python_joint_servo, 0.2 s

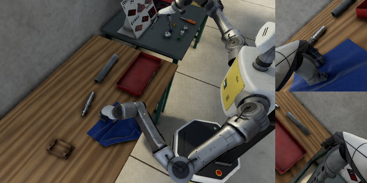R joints 46 87 -13 109 -98 87 -147, 539 -379 1068, 0 0 -100, 100 0 0, 104, tips 9 -10 133, 25 112 135, 7 113 135, -11 113 131. L joints 52 51 -48 101 52 -65 33, 734 218 836, 2 0 -100, -93 38 -2, 28, tips 15 -30 134, 24 -75 136, 7 -74 135, -12 -74 132. Torso joints 607. Base. Camera 534 756 1803, 7 -62 -78, -98 -17 5
right.servo_j([0.800, 1.513, -0.219, 1.900, -1.709, 1.523, -2.572])
right.gripper.move(0.104)
right.move_thumb(0.009, -0.010, 0.133)
right.move_index(0.025, 0.112, 0.135)
right.move_middle(0.007, 0.113, 0.135)
right.move_ring(-0.011, 0.113, 0.131)
left.servo_j([0.910, 0.893, -0.839, 1.755, 0.906, -1.134, 0.581])
left.gripper.move(0.028)
left.move_thumb(0.015, -0.030, 0.134)
left.move_index(0.024, -0.075, 0.136)
left.move_middle(0.007, -0.074, 0.135)
left.move_ring(-0.012, -0.074, 0.132)
torso.move(0.607)
base.move(0.000, 0.000, 0.000)

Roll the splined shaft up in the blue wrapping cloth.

right.servo_j([0.803, 1.512, -0.221, 1.899, -1.710, 1.525, -2.573])
left.servo_j([0.860, 0.934, -0.825, 1.845, 0.884, -1.154, 0.635])
left.gripper.move(0.030)
left.move_thumb(0.014, -0.027, 0.134)
left.move_index(0.025, -0.074, 0.135)
